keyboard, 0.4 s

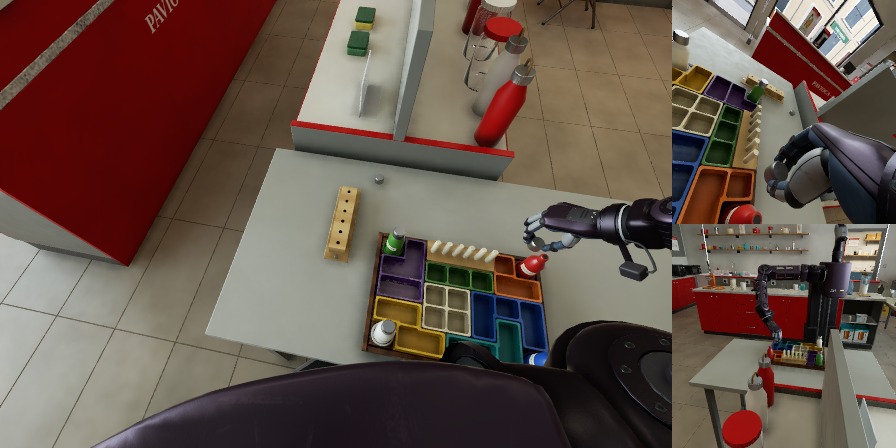R 389 540 258, -1 100 0, -75 -1 66, 17, tips 13 23 104, 19 54 105, 5 52 105, -9 35 47, -18 35 43. Base. Camera 700, 0 88 48, 100 0 0

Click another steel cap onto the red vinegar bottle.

> d27 f18 s6 x15
